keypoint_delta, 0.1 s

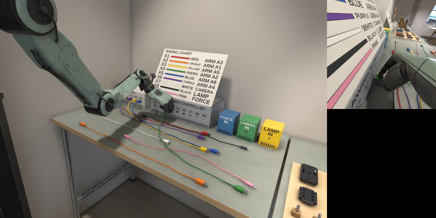R 49 432 1119, 30 88 36, 78 -1 -63, 3, tips 20 40 149, 21 71 150, 9 54 76, -13 52 68. Base. Camera 493, 2 36 93, 100 -4 0

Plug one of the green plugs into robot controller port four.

R500500500503500497496500503t503515496i502486495m500500500r500499500 B500500500
